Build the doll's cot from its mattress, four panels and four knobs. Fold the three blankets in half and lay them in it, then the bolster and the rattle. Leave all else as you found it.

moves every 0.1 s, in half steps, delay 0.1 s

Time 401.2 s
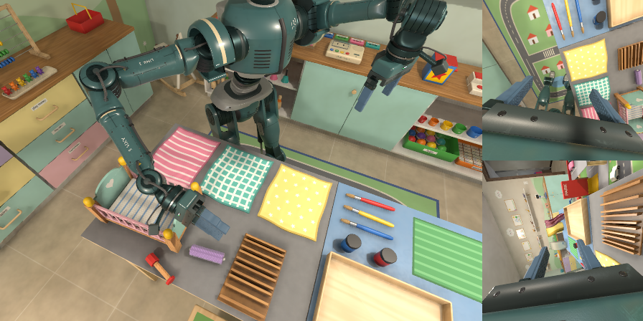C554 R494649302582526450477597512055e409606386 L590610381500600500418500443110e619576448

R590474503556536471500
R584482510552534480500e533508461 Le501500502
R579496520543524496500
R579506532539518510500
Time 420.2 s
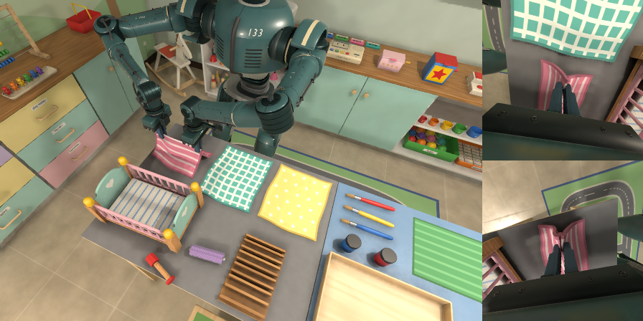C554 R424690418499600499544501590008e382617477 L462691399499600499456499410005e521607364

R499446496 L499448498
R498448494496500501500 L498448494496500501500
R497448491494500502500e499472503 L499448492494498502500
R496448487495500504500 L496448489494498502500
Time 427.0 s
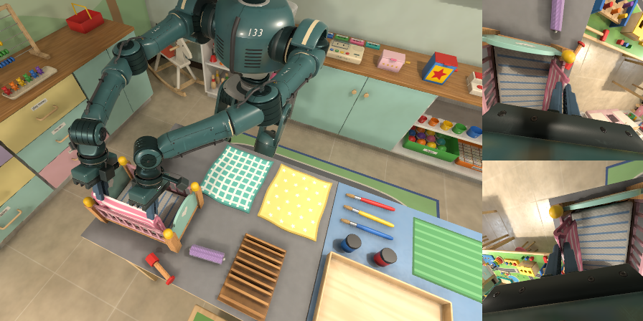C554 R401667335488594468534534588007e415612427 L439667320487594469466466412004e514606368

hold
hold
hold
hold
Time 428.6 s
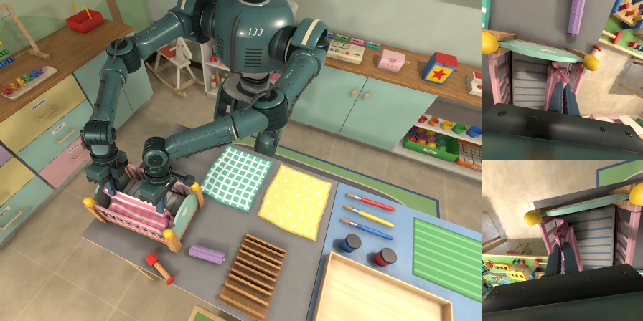C554 R404675344490596473534528590007e407614433 L442676329490596474466472411004e518607365

R509526527508502497500 L511528526507500496500
R507526527508502497500 L511526526507500496500
R508528529508500497500 L511526526508500497500
R510528528508500497500 L511526526508498497500
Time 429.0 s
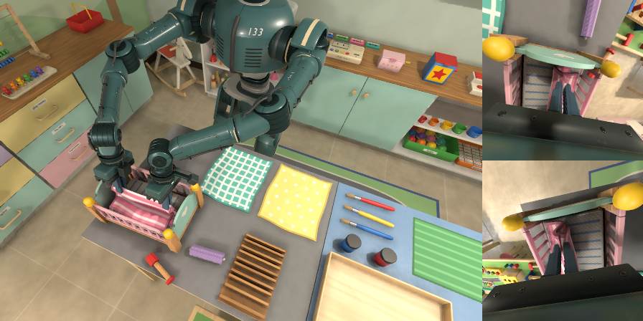C554 R406681349492597478535523591007e405617435 L445681335492597479465477409004e519609365

R509526527508500499500 L511526526507498496500
R507526527508500499500 L511526526507500496500
R507526527508500497500 L511526526508500497500
R509526527508500497500 L511526526508500497500
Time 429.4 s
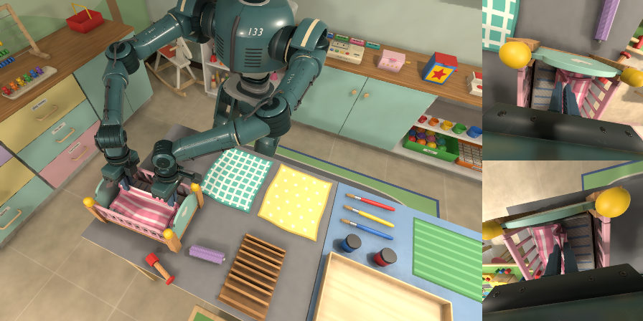C554 R408687356494599484535517592007e403620438 L447687341494599484464483408004e521612364

R509526527508500497500 L511526526508500497500
R509526527508500497500 L511526526508500497500
R508524525508500497500 L510524522506500498500
R505516515 L507516515503500497500
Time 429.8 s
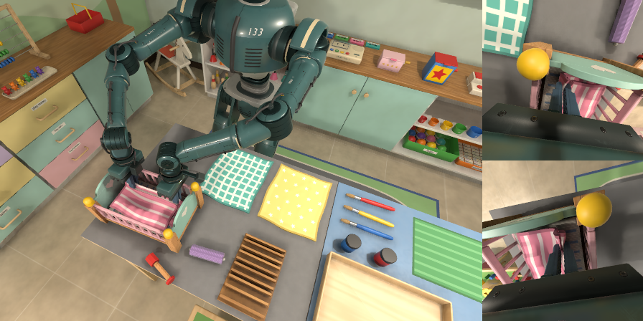C554 R410692361496599489536512593007e402622439 L449692346495599489464488407004e522614364

hold
hold
hold
L500500500500500500514
L500500500500500500504
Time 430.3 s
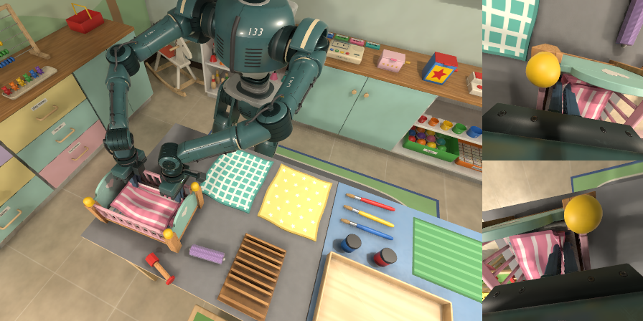C554 R411694362496599490536510593007e402623440 L450694347496599490464489407004e522615364

R499500498500500500507 L499500498500500500508
hold
hold
hold
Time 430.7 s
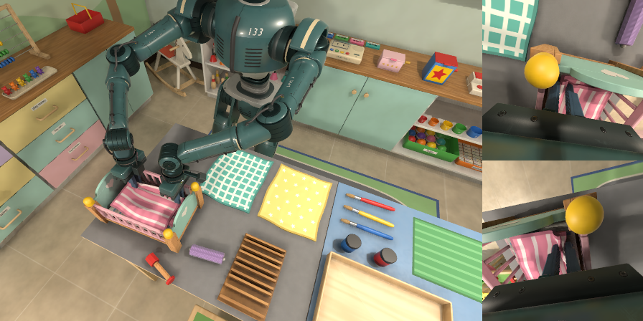C554 R411694362496599490536510593014e402623440 L450694347496599490464489407014e522616364

R499498498500500500507 L500500500500500500507
L499500498
hold
hold
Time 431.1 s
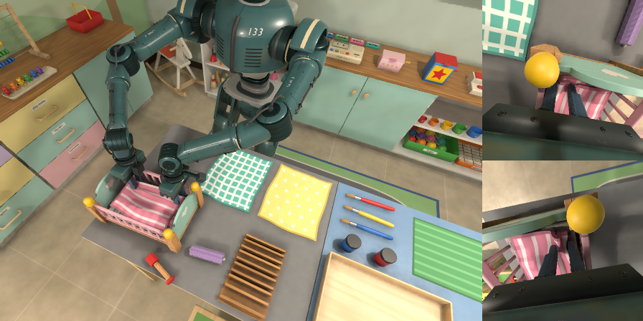C554 R411694362496599490536510593021e402623440 L450694347496599490464489407021e522616364

hold
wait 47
R501478502 L501478502
R501456504e488472502 L501454504
R501444504 L501444504e508460493
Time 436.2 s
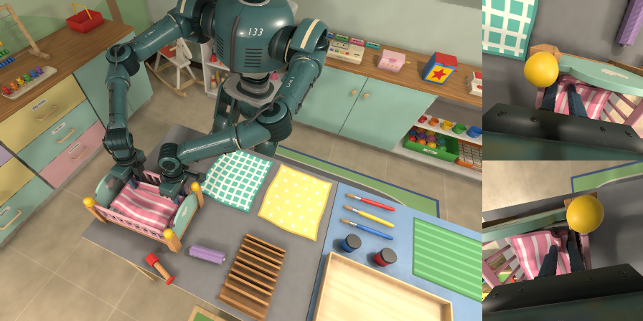C554 R411693362496599490536510593021e402622440 L449693347496599490464489407021e522615364

R502446506 L503446503e506466494
R502446506 L502446506e509468495
R503448508500500500505 L503446508502500499505
R505448509 L504448511
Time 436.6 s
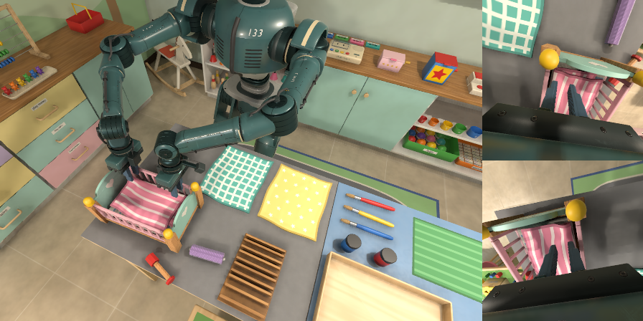C554 R411681363496599490536510593021e399615441 L450681348496599490464489407021e524607362

R507450515502500499507 L507450515500500500508
R508450518 L508452518
R507454521 L507454521
R504472513 L504472513
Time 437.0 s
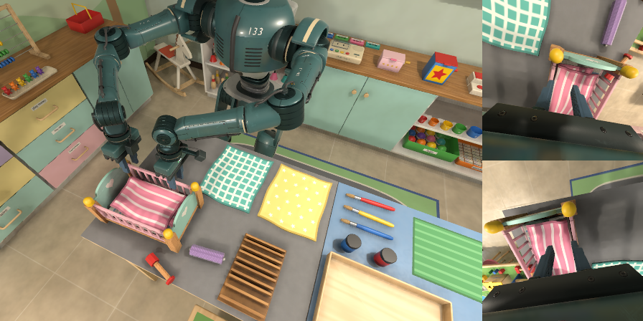C554 R413669367496599491535510593033e396609445 L451669352496599490464489407033e527600361

hold
R500502500500500500500 L500500500
hold
hold
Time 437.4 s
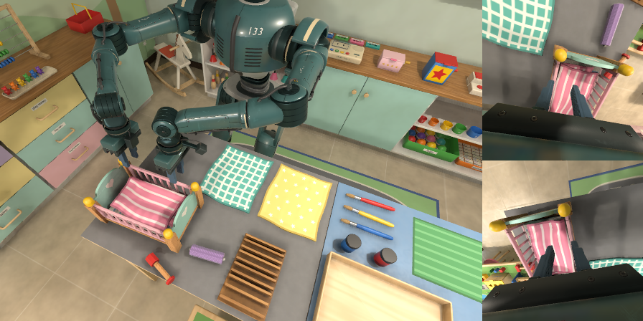C554 R413666368496599491536510593033e395608446 L452667353496599490464489407033e528599361

R529496528502502499506 L528496526502502499506
R558494554504504499511 L558494552504502499511
R576492563503504497500 L575492559504504499500
R579494560503504497504e491494511 L580496555504504499505
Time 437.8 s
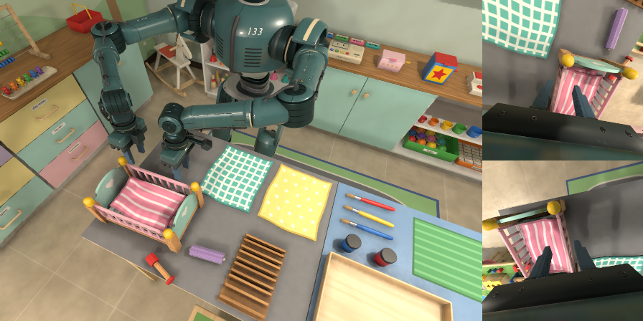C554 R421666375496600492537509592044e393608449 L459666360496600491463491408044e537597359

R582502550504504499500e501492497 L582502544506504498500e570486489
R587506540504504499504 L587508534505504496503
R592514530505504496500 L590516522503504497500
R592526522505504496500 L592528515503504497503
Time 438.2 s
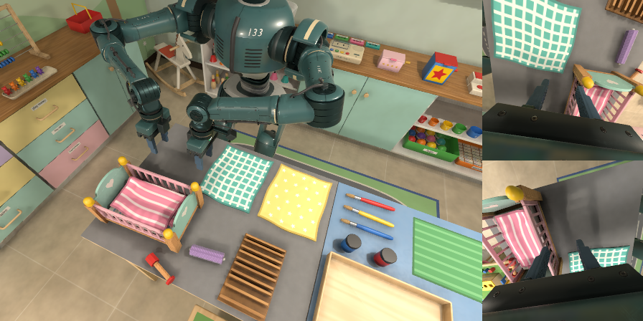C554 R436666385497600494540507592052e393607448 L475666368497600494460493409052e548595357

R591534513504504499500 L587536508506504498500
R590540510502504499504 L584542505
R587546507503504497500 L584546503504502499500
R582550506e547526457 L579550503503504497500
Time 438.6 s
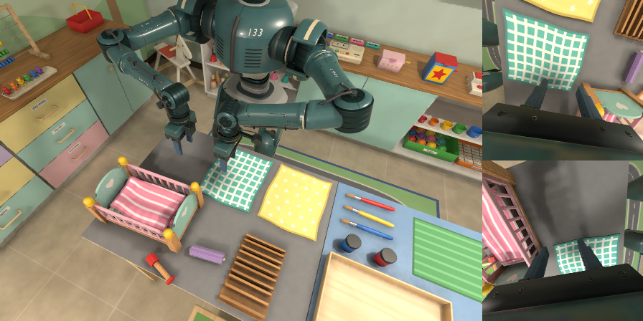C554 R455673388498600496542504590056e400612439 L494673370498600496458496409055e565598357

R576556506502502499500 L573556505
R571564505502500499500 L569562504501500497505e551524512
R561572507503500497500 L559572505502500499500e542526511
R549580507 L548580505504500499500
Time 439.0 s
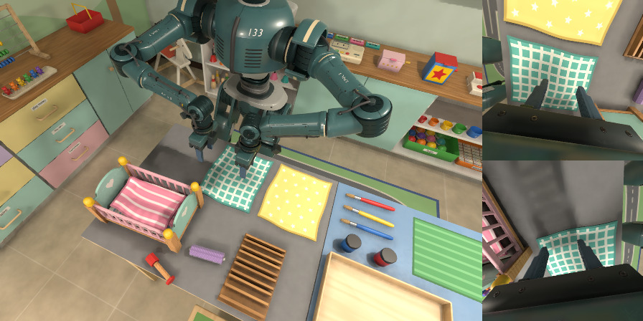C554 R472685389499600499544502590056e411618431 L510685371499600498456498410056e579604359

R538588506 L538586506504500499497
R531584504500500500500 L529582505
R516554503 L518552502
hold
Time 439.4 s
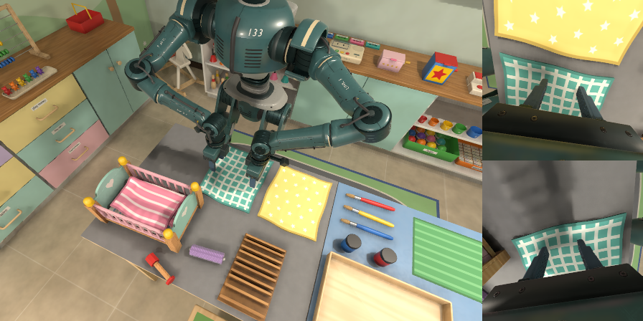C554 R481702390500600500544500590056e419629428 L518703372500600500456500410057e583612360

R500500500
hold
hold
hold
hold
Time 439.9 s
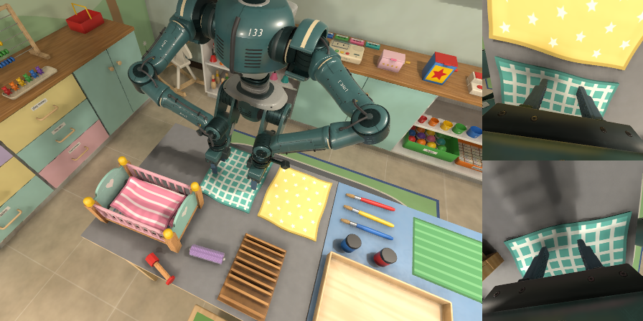C554 R482705391500600500544500590056e420631428 L519705372500600500456500410057e583613360

R498510501 L498510501
R497518503 L496520501
R497524503 L496524501
R497522503 L496522501
R499522503 L498524501
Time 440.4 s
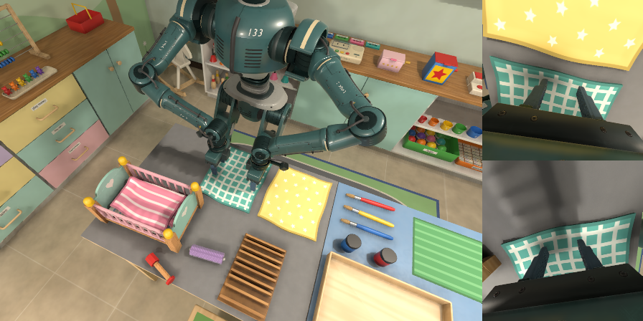C554 R481708391500600500544500590056e420632429 L518708372500600500456500410057e581614360

R499522503 L498522501
L498514501
R499506503
hold
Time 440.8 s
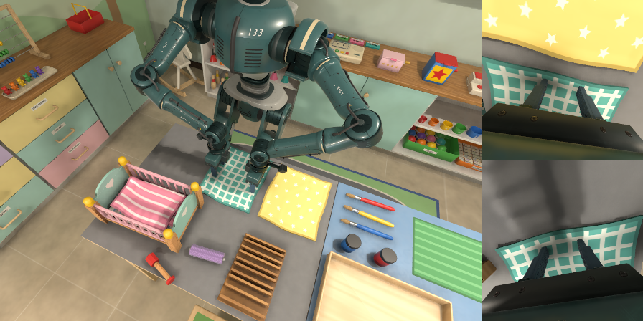C554 R481711391500600500544501590056e420634429 L518711373500600500456500410057e580616360

hold
R501508502502500499490 L498506501500500500490
hold
R498506501
hold
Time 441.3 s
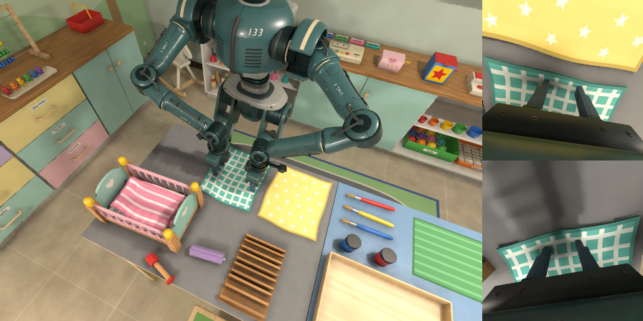C554 R481711392500600500544500590048e420634429 L518711373500600499456500410048e579616360

R498506501500500500490 L500506500500500500490
Le495496497
hold
hold
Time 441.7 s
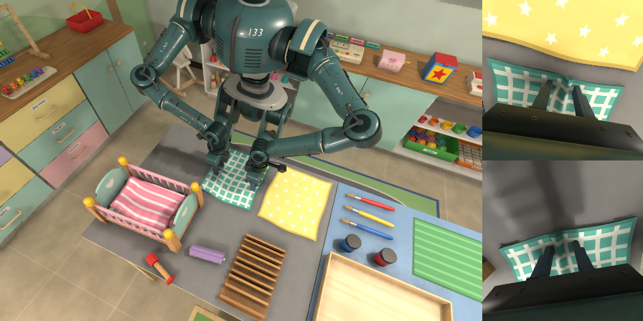C554 R481711392501600500544500590039e420634429 L518711373500600499456499410040e579616359

R497506499501500502490 L502506499503500501490
hold
L502506499500500500497
hold
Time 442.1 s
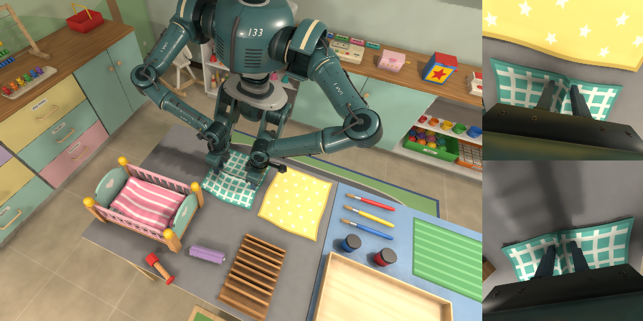C554 R481711391500600500544500590030e420634429 L518711373500600500456500410031e579616359

hold
hold
R498506501500500500490 L502506499502500499490
hold
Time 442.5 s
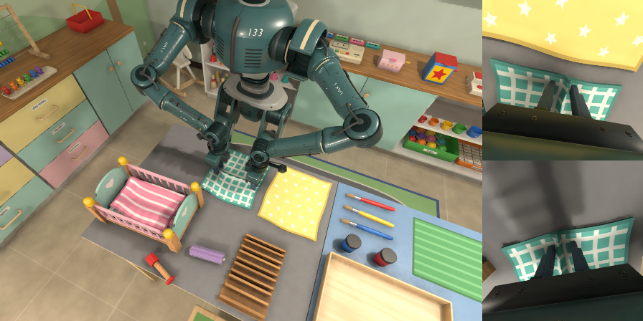C554 R481711391500600500544500590030e420634429 L518711373500600500456500410025e579616359

hold
R498506501500500500497
hold
hold
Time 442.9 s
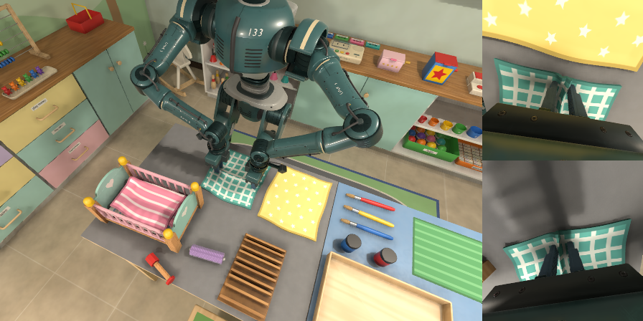C554 R481711392500600500544500590020e420634429 L518711373500600500456500410021e579616359

R498508501501500502490 L502506499499500498490
Re503496497
L502506499500500500500
L503508501500500500496
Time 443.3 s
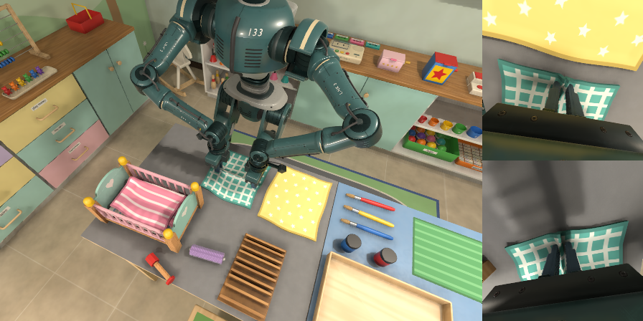C554 R481711392500600500544500590013e420634429 L517711373500600500456500410013e579616359

R498506501502500499497
hold
R500508500500500500494 L504506501502500499494
R500506500500502500494 L504506501502500499494
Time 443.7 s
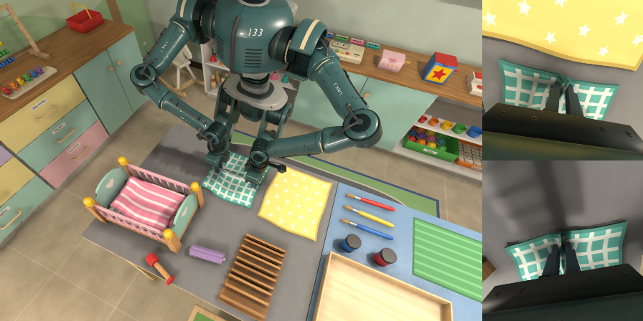C554 R481711391500600500544500590009e420633429 L517711373500600499456499410009e579616359

hold
R498508501
hold
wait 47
R498480501 L504482499
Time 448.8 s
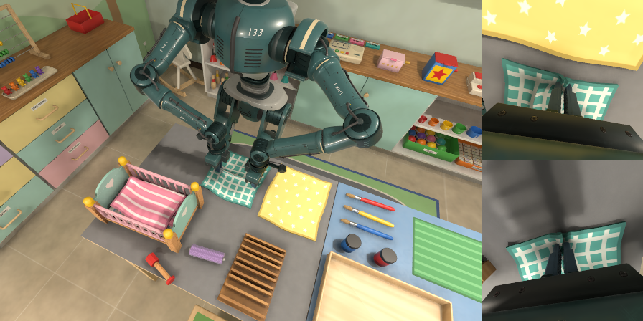C554 R481711391501600500544500590007e420634429 L517711373499600500456500410007e579616359

R498454501 L504456499
R497438499 L504440499
R498436501 L504436499
R498436501 L501436497
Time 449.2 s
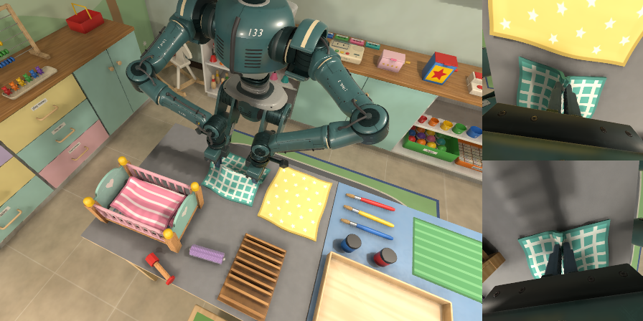C554 R481701391501600500544500590006e418630429 L518702373499600500456500410006e582612360

R497438499499500503500 L501438497497500499500
R496436499e492460494 L501436497
R496436499499500503500e490458497 L499436498497500499500e513468506
R495436497497500503500e491460499 L497438499498500501500e511466507
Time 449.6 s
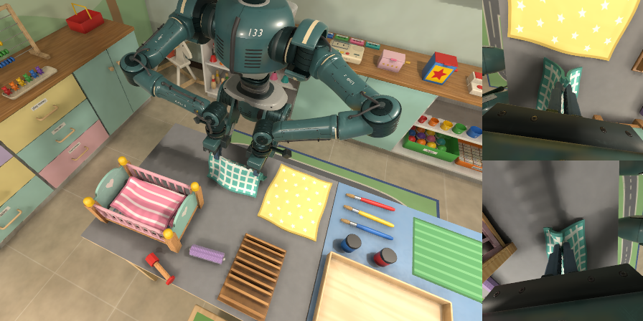C554 R481686391500600499544501590006e416620428 L517687373499600499456498410006e587605362

R493436498 L497438499496500501500
R487438500496500501500 L493438498496500499500
R482440502497500503500 L487440500496498499500
R472444503497498503500 L478444503494498502500
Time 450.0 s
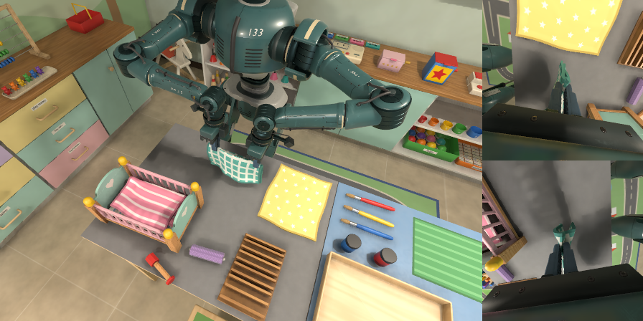C554 R479675391499600496544504590006e414615428 L516675372498600496456496410006e588600363

R463446502495498504500 L468448505494498502500
R457452504495498504500 L462452507494498502500
R451456506495498504500 L458456506494498500500
R449458505495498504500 L454458507494498500500e452464489
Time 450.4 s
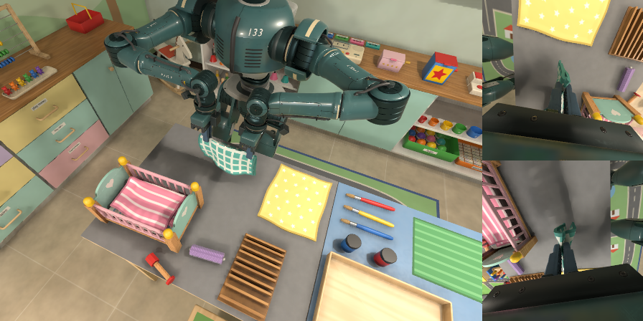C554 R472664392497600492543508590006e409608431 L509664374496600492458491410006e584595362

R447460505495498504500 L452460508494498502500
R442464505495498504500 L449462507494498502500
R442466503495498504500 L447466505494498502500
R441468501495498504500e465478541 L446470503494496502500
